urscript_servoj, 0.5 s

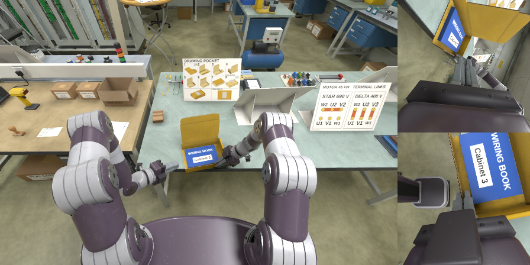R joints 7 54 30 77 -122 -45 21, 460 -106 33, -4 61 -79, 99 15 6, 7. L joints 21 39 40 118 -65 -73 -101, 396 109 139, 59 -70 -39, 33 -23 92, 6. Torso joints 804. Base. Head 0 50. Camera 18 -1 826, 64 0 -77, 0 -100 0
servoj([0.1279, 0.9397, 0.5162, 1.3521, -2.1251, -0.7786, 0.3690]) # right
rq_move(237) # right
servoj([0.3635, 0.6885, 0.6949, 2.0528, -1.1371, -1.2800, -1.7590]) # left
rq_move(238) # left
set_torso([0.804])
set_base([0.000, 0.000, 0.0000])
set_head([-0.0017, 0.8730])

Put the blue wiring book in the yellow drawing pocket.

servoj([0.1815, 0.8594, 0.4616, 1.5229, -2.0309, -0.7461, 0.3554]) # right
rq_move(196) # right
servoj([0.3289, 0.7940, 0.4008, 1.7965, -1.5541, -1.1805, -0.7383]) # left
rq_move(198) # left
set_torso([0.808])
set_head([-0.0001, 0.8732])
